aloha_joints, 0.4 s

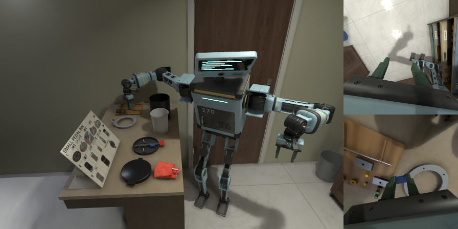R joints 99 121 -87 88 -84 83 -9, 140 -748 982, 0 0 -100, 43 90 0, 28. L joints 115 92 -83 123 96 -99 31, 340 450 1042, 0 -1 -100, -1 -100 1, 60. Torso joints 454. Base. Camera 1295 359 1773, -75 -44 -50, -49 87 -5
[2.014, 1.599, -1.453, 2.146, 1.683, -1.734, 0.545, 0.54, 1.736, 2.120, -1.519, 1.527, -1.463, 1.453, -0.150, 0.25, 0.454, 0.000, 0.000, 0.000]

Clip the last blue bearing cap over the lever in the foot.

[2.015, 1.598, -1.452, 2.145, 1.684, -1.735, 0.544, 0.54, 1.720, 2.101, -1.419, 1.894, -1.474, 1.499, -0.024, 0.00, 0.453, 0.000, 0.000, 0.000]
